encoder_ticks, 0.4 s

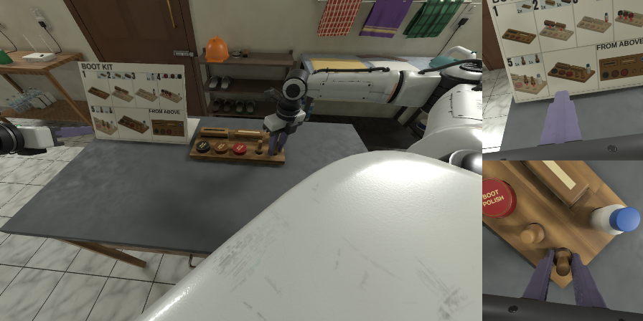R joints 102 86 -110 113 85 -78 39, 384 -435 837, 8 -1 -100, -19 -98 0, 29. L joints 74 20 -61 50 88 -45 -30, 769 65 954, 59 -60 -54, -71 -70 0, 0. Torso joints 312. Base. Head -40 49. Camera 130 -50 1278, 51 -42 -75, -64 -77 0
3203,3027,796,3336,3011,1157,2488,29,2887,2273,1359,2621,3050,1539,1710,0,312,0,0,2048,1593,2602

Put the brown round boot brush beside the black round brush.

3203,3027,796,3336,3011,1157,2488,40,2887,2273,1359,2621,3050,1539,1710,0,312,0,0,2048,1594,2602
